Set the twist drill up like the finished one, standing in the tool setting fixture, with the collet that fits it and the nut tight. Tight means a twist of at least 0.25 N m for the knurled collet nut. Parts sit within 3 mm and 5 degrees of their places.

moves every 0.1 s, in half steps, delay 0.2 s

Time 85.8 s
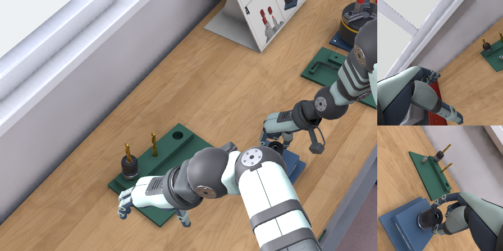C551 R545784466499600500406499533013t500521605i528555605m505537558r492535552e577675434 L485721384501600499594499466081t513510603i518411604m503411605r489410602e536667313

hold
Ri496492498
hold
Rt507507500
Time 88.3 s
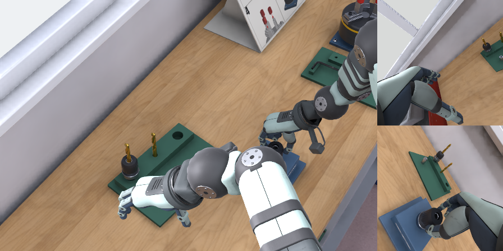C551 R545784466499600500406499533023t512513605i513561605m506536562r492534555e577675434 L485721384501600499594499466081t513510603i518411604m503411605r489410602e536667313

Rt501511498i501492498m500500497r500500497
Rt501509499
Rt501509499i501491498m500500497
Rm500500497r500500498
Rr500500498
Rm500500497r500500498
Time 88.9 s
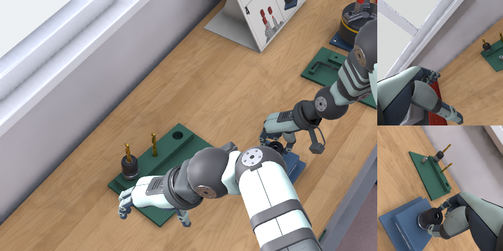C551 R545784466499600500406499533021t513515604i513560605m506536559r492534552e577675434 L485721384500600499594499466081t513510603i518411604m503411605r489410602e536667313

hold
Rm500500497r500500498
hold
hold
Rm500501499r500501499
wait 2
Rm500501499r500501499
hold
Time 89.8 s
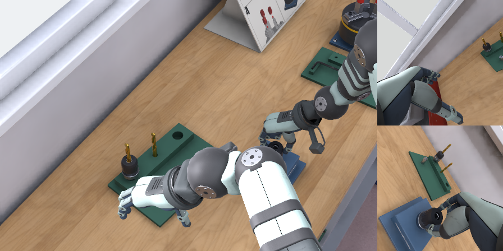C551 R545784466499600500406499533021t513515604i513560605m506538553r492535548e577675434 L485721384501600499594499466081t513510603i518411604m503411605r489410602e536667313

hold
Rt501507499i501493499m500500501r500500501
Rt500498500i500503500m500499502r500499502
Rt499495500i500505500m500499503
Rt495496500i505504500r500499502
Rt489500500i511500500m500500502r500500502
Rt485504500i514495500
Rt487506500i512494500m500500501r500500502
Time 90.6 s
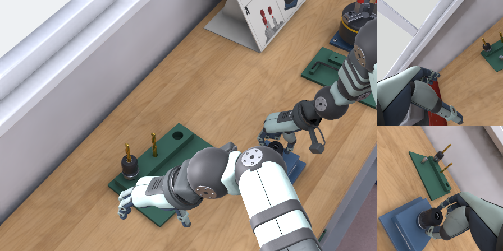C551 R545784466499600500406499533027t510511604i516564605m506537555r492534550e577675434 L485721384501600499594499466081t513510603i518411604m503411605r489410602e536667313

Rt495508500i505493499m500500501
Rt502511500i498491499m500500501
Rt507512500i494489498m500500501
Rt509508500
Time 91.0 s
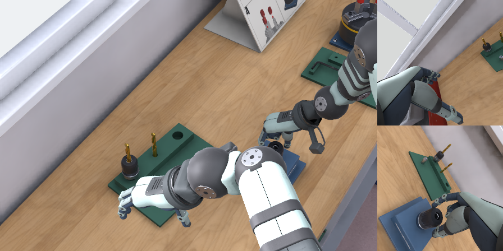C551 R545784466499600500406499533017t496518605i529557605m506537557r492534552e577675434 L485721384501600499594499466081t513510603i518411604m503411605r489410602e536667313

Rt508506500i495492498m500500501
Rt509506500i495492498r500500501
Rt509506499i493493498
Rt511506499i492493498
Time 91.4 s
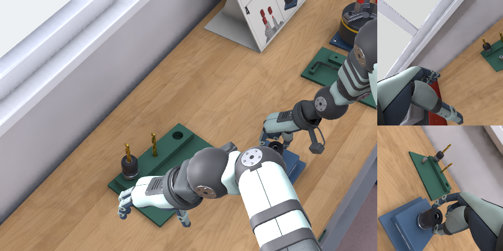C551 R545784466499600500406499533013t499520605i527556605m505537558r492534552e577675434 L485721384501600499594499466081t513510603i518411604m503411605r489410602e536667313

Rt512506498i492493497
Rt512508498i493492497
Rt511509498i494491497
R502498496t509510498i495491498
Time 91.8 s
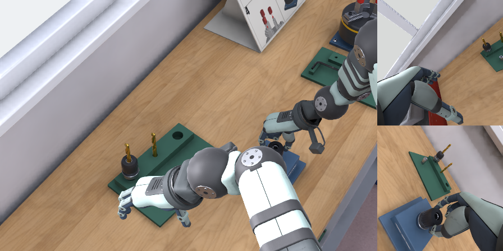C551 R545784466499600500406499533019t506516605i519559605m505537558r492534553e577675434 L485721384501600499594499466081t513510603i518411604m503411605r489410602e536667313

Rt504500500i496501500
Rt503497500i498503500
Rt502495500i499505500
R500498497t498497500i502503500
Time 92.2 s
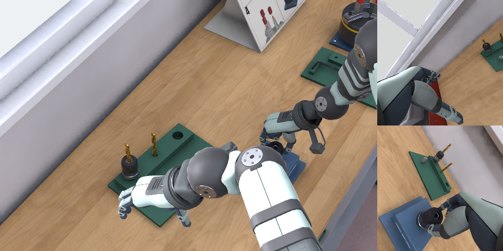C551 R545784466499600501406499533022t513514605i512561605m506537558r492534553e577675434 L485721384500600499594499466081t513510603i518411604m503411605r489410602e536667313

Rt491499500i509501500
Rt485503500i515497500
Rt484506500i515494500
Rt490508500i509493500
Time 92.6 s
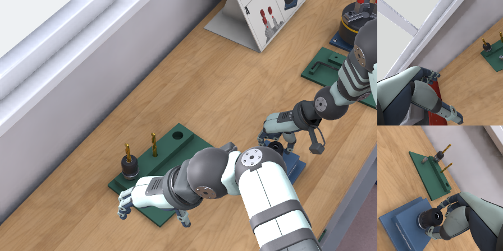C551 R545784466499600500406499533027t508511605i517564605m506537558r492534553e577675434 L485721384501600499594499466081t513510603i518411604m503411605r489410602e536667313

Rt499510500i501491499
Rt506512499i496489498
Rt507511499i494489498
Rt508506500i494491498
